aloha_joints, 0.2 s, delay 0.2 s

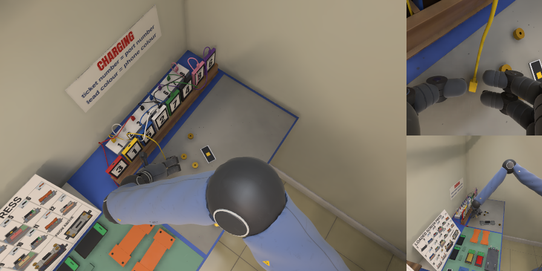R joints -40 134 -13 94 -60 13 -69, 515 -898 858, -34 -44 -83, -94 7 34, 18, tips 0 -21 159, 15 20 160, -15 19 160. Torso joints 595. Base. Camera 428 -609 1880, -7 -35 -94, -98 19 1
[-0.698, 2.333, -0.222, 1.642, -1.041, 0.232, -1.203, 0.12, 0.000, -0.021, 0.159, 0.015, 0.020, 0.160, -0.015, 0.019, 0.160, 0.595, 0.000, 0.000, 0.000]

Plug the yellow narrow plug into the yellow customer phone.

[-0.772, 2.356, -0.210, 1.631, -1.058, 0.201, -1.168, 0.12, 0.000, -0.021, 0.158, 0.015, 0.019, 0.159, -0.015, 0.019, 0.159, 0.595, 0.000, 0.000, 0.000]
